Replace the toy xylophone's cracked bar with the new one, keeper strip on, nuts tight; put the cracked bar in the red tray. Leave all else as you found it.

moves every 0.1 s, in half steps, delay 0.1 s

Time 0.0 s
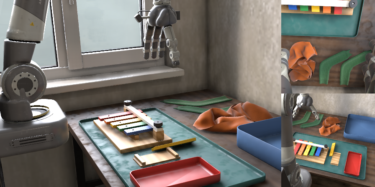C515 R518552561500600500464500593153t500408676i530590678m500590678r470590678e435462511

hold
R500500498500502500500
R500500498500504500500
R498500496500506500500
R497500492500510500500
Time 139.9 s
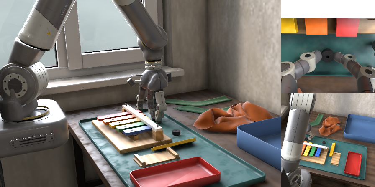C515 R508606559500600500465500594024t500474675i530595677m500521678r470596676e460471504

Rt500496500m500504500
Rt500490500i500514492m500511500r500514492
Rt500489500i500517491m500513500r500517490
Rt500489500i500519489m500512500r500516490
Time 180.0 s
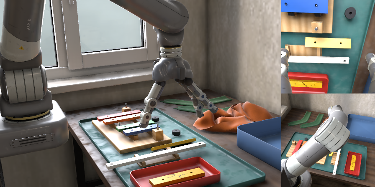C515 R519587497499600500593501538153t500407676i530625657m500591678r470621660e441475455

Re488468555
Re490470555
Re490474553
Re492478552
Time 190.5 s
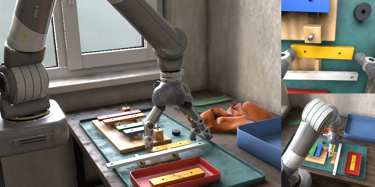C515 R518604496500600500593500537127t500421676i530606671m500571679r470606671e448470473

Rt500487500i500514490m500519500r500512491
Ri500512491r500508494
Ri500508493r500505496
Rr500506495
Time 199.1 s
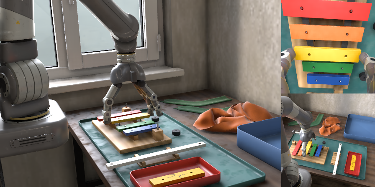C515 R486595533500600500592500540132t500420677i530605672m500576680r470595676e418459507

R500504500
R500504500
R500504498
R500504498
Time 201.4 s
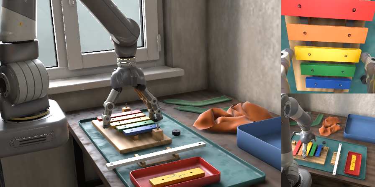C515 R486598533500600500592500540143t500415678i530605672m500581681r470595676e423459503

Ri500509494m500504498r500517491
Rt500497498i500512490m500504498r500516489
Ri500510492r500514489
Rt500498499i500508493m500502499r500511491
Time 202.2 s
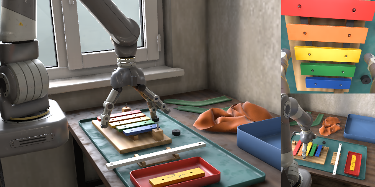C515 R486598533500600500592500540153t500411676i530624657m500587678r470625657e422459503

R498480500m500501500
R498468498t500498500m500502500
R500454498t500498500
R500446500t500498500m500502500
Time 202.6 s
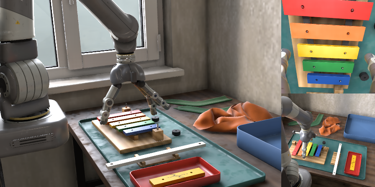C515 R486592532500600500592500540153t500409676i530625657m500589678r470625657e412459513

R500452500m500501500
R500464500e473502508
R500480500
hold
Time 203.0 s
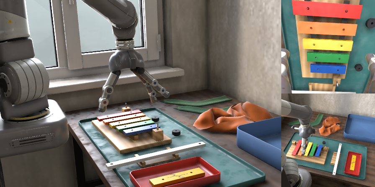C515 R486583532500600500592500540153t500407676i530625657m500591678r470625657e404460517

hold
hold
hold
Ri500495504r500495504
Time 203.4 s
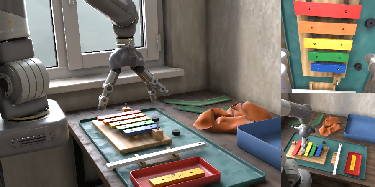C515 R486582532500600500592500540153t500407676i530624657m500591678r470625657e404460517

Ri500486511r500485511
Ri500475516r500474517
Ri500472516r500472516
Ri500479511
Rr500489505
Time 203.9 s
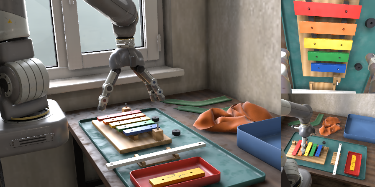C515 R486582532500600500592500540153t500407676i530597675m500591678r470597675e404460517

hold
hold
R503500490500506500500t500501500i500499500m500499500r500498501
R507500478500514500500t500504502i500498501m500498501r500497501e505498492
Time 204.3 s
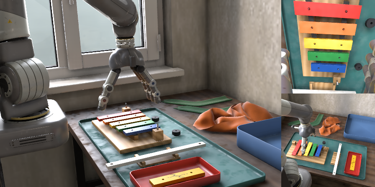C515 R486582532500600500592500539153t500407676i530591678m500591678r470591678e404460517

R512500467500524500500t500503500i500497500m500497500r500496500
R515500459500530500500t500508500i500491500m500491500r500491500
R517500457498534500500t500503500i500499500m500499500r500500501
R517500457498534500500t500505502i500498501m500498501r500498501
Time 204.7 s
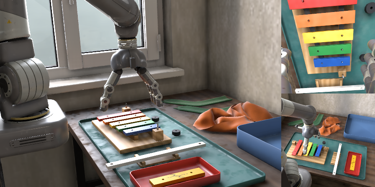C515 R488582524500600500598500520147t500414677i530584679m500584679r470583678e407460515

R519500455500532500500t500503499i500496499m500496499r500496499
R519498455500532500500t500509499i500490499m500489499r500490499
R517498455500532500500t500508498i500491499m500490499r500491499
R515498455498532500500t500508499i500490500m500489500r500489500
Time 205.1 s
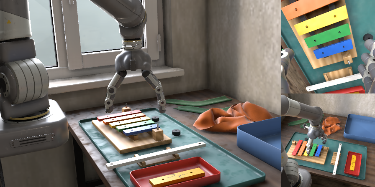C515 R492582515499600501600501495134t500420677i530578678m500577678r470578678e411459513

R517498453498534498500t500506499i500490500m500495500r500490500
R517500453498534498500t500506500m500492500
R515500455500532500500t500506500m500495500r500496500
R515498455500532500500t500507500i500493500m500492500r500492500
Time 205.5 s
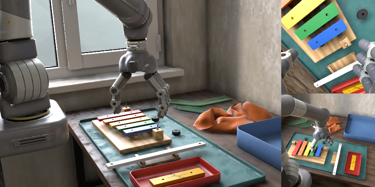C515 R496582504500600500595500469117t500428676i530567678m500568678r470567678e414459509

R515498457498532500500t500508500i500495500m500495500r500496500
R513500457498532500500t500509500i500492500m500492500r500493500
R515500457500532500500t500509500i500495500m500495500
R515500457500534500500t500508500i500492500m500492500r500492500
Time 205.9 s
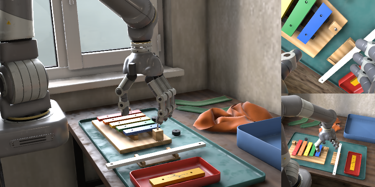C515 R499582495500600500585501447101t500436676i530560678m500560678r470561678e418459504

R515500457498532500500t500507500i500490500m500490500r500489500
R517498457498532500500t500507500i500492500r500488500
R519500455500534498500t500507500r500490500
R517504453500532500500t500507500i500492500m500492500r500493500
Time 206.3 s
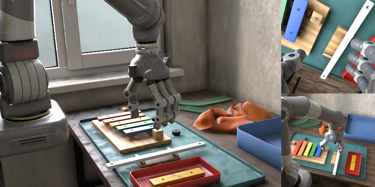C515 R502582485499600500568501427084t500444676i530551678m500551678r470549678e422459498

R515508457498532500500t500507500i500489500m500489500r500495500
R513518463498532500500t500511500i500488500m500488500r500491500
R510534477500528498500t500512500i500489500m500490500r500495500
R507546488500522498500t500512500i500495500m500495500r500495500e525508456
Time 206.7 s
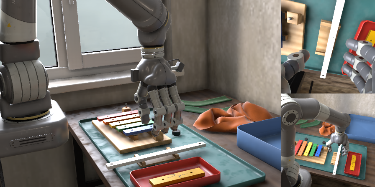C515 R506585476500600500548501412063t500453676i530540678m500540678r470541678e427460490

R502542498498514500500t500506500i500495500m500495500r500495500
R500528500498508500500t500506500i500496500m500496500r500495500
R500514502t500502500i500499500m500499500r500499500
Rt500506498i500498499m500498499r500498499
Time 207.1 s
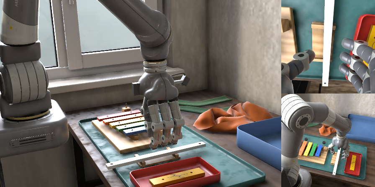C515 R506593476499600500539500408049t500462676i530534678m500534678r470535678e431461484

Rt500503500i500499500m500499500r500497500
Rt500506499i500497500m500497500r500497500
R500502500t500501500i500499500m500499500r500497500
R500506500t500504499i500497499m500498499
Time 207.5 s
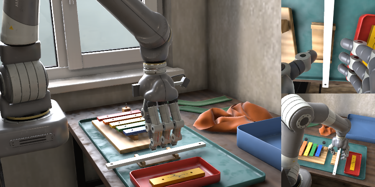C515 R506593475500600500539500408042t500466676i530532678m500532678r470533678e431461484

R498514500t500499500i500499500m500501500r500499500
R498522498t500503500i500498500m500499500r500498500
R498526498t500501501m500498501r500497500
R498526498t500505499i500498500m500498500
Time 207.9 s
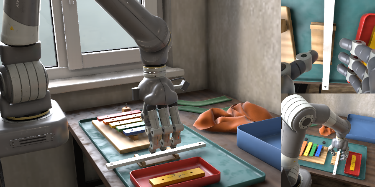C515 R506597475500600500539500408040t500468675i530530678m500531678r470531678e433463481

R498524500t500501500m500498500
R498520500t500504499i500498500r500498500
R500518500t500499500i500500501r500499500
R500512500
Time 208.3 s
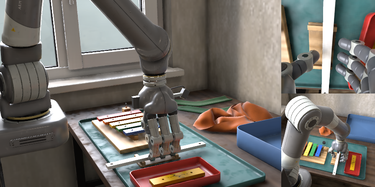C515 R506602475500600500539500408035t500471675i530528678m500529678r470529678e436464479

R500508500t500498501
R500504500
R500502500i500500499
hold
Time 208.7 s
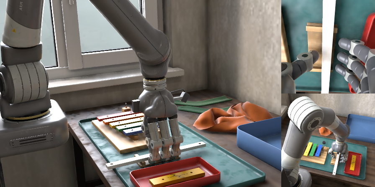C515 R506604475500600500539500408037t500469676i530529678m500529678r470528678e437464478

Rt500504500i500495500m500496500r500496500
Rt500505500r500495500
Rt500505500m500496500
Rt500505500i500494500m500496500r500495500
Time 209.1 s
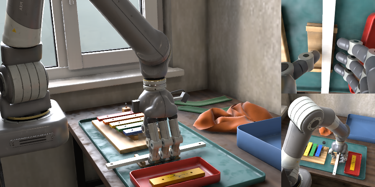C515 R505604475500600500539500408030t500473676i530525678m500526678r470524678e437464478

Rt500505500i500494500m500496500r500495500
Rt500505500i500494500m500496500r500495500
Rt500505500i500494500m500496500r500495500
Rt500505500i500494500m500496500r500495500
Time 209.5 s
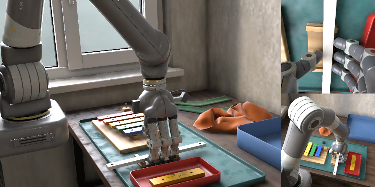C515 R505604475500600500539500408020t500478676i530519679m500521678r470519678e437464478

Rt500500499i500499499m500496500r500499500
Rt500500499m500496500r500501499
Rm500496500
Rt500504499i500497499m500499500r500497499
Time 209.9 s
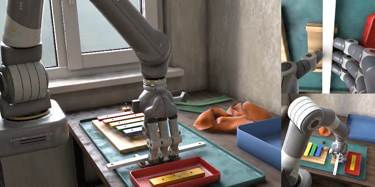C515 R506604475500600500539500408018t500477676i530518678m500518678r470519678e437464478

Rt500511496i500494498m500496498r500493498
Rt500518493i500490497m500493497r500490497
Rt500520492i500490497m500491496r500490497
hold
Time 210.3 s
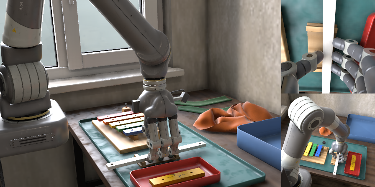C515 R505604475500600500539500408015t500479675i530517678m500517678r470517677e437464478

Rt500518493
Ri500489496r500490497
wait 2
R500496500
R500492500
R500486500
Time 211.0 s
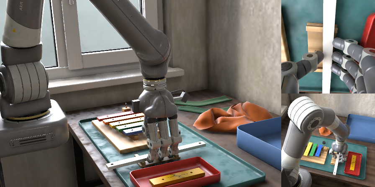C515 R505603475500600500539500408015t500479675i530517678m500517678r470518678e436464479

R500480500
R498464500
R498448500
R500440500
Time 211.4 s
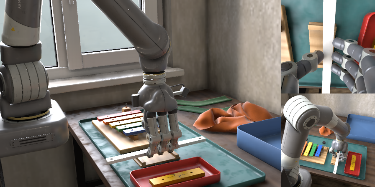C515 R505597475500600500539500408015t500479675i530517678m500517678r470518678e431462484

R502442502
R501444508502494500500
R499448518502486500500
R496464530500476502500
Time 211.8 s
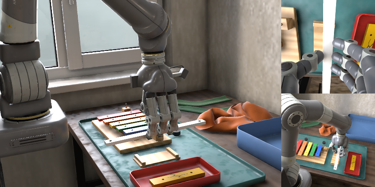C515 R505584476501600500542500409015t500479675i530517678m500517678r470517678e425459494

R493484540500470502500
R491498545500468500500
R489500547500466500500
R491502547500466502500
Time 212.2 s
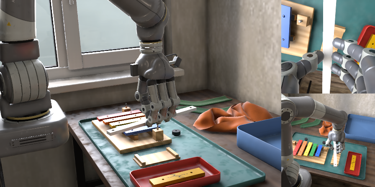C515 R504581485500600500562500421015t500479675i530517678m500517678r470517678e421459500

R493502546502468500500
R491502545502468500500t500517494r500489496
R489500545500466500500
R491500545500466500500
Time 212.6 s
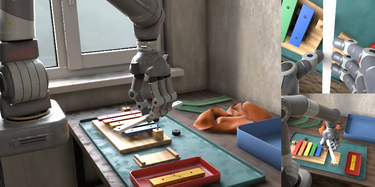C515 R502581495500600500580500440015t500479675i530517678m500517678r470517678e419459503

R491498545502468500500
R493498546502468500500
R493500546500466500500e493502516
R493500546500466500500
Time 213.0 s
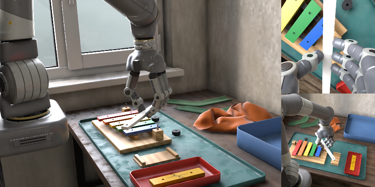C515 R500581504500600500591500459015t500479676i530517678m500517678r470517678e417459506

R491500543500468500500
R491500543502468500500
R491500543502468500500
R491500545500468500500
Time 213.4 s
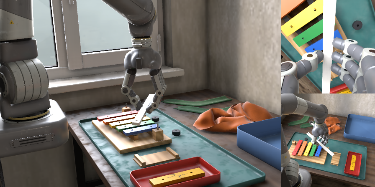C515 R499581515500600500599500487015t500479676i530517678m500517678r470517678e415459509

R491500545500466500500
R491500545500466500500
R491500545502468502500
R491500547502468502500
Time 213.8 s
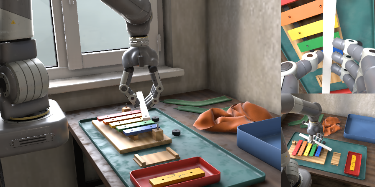C515 R497581525500600500599500513015t500479676i530517678m500517678r470517678e415459508

R491502545500468500500
R491510541500470500500
R492520534502476500500
R497528518502486500500
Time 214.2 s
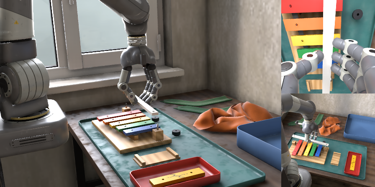C515 R495583535499600500594501535015t500479676i530517678m500517678r470517678e419459506

R498530504
R500524500
R500516500
hold
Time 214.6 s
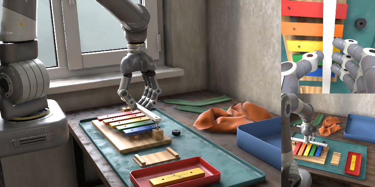C515 R494588537499600500592501539015t500479676i530517678m500517678r470517678e424459502

R500502500
hold
hold
R502500500
R502502498
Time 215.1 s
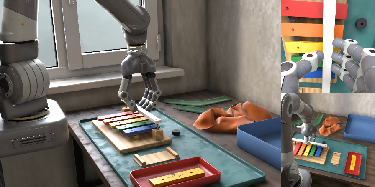C515 R494589537499600500592500539015t500479676i530517678m500517678r470517678e425459502

R504504498
R502504498498500498500
R502504498
hold
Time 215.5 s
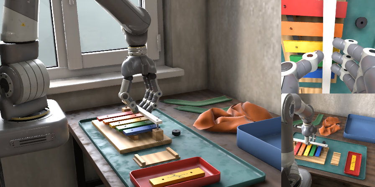C515 R495590536500600499592500539015t500479676i530517678m500517678r470517678e426459501

hold
R502500500
hold
hold
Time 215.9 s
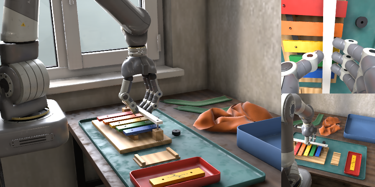C515 R495590536500600499592500539015t500479676i530517678m500517678r470517678e427460501

hold
R498502500500502500500
R500504500e509502489
hold
R502502498m500492497r500488495
